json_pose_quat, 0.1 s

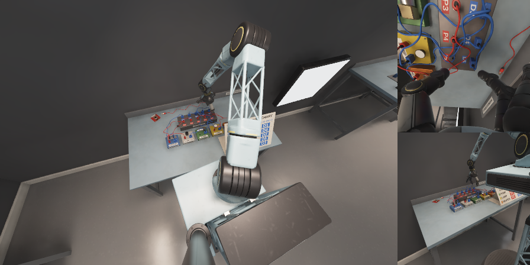R 722 -239 1004, 2 -20 -98, 100 -2 2, 65, tips 0 -45 176, 30 125 157, 0 43 178, -30 125 157. Camera 4 176 1892, 49 -21 -85, -40 -92 0
{"arm": {"position": [0.722, -0.239, 1.004], "rotation": [0.078, 0.710, 0.697, -0.064], "gripper": 0.065, "thumb": [0.000, -0.045, 0.176], "index": [0.030, 0.125, 0.157], "middle": [0.000, 0.043, 0.178], "ring": [-0.030, 0.125, 0.157]}}

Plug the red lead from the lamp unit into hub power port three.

{"arm": {"position": [0.734, -0.237, 1.002], "rotation": [0.075, 0.713, 0.695, -0.051], "gripper": 0.087, "thumb": [0.000, -0.058, 0.176], "index": [0.030, 0.125, 0.156], "middle": [0.000, 0.055, 0.178], "ring": [-0.030, 0.124, 0.157]}}
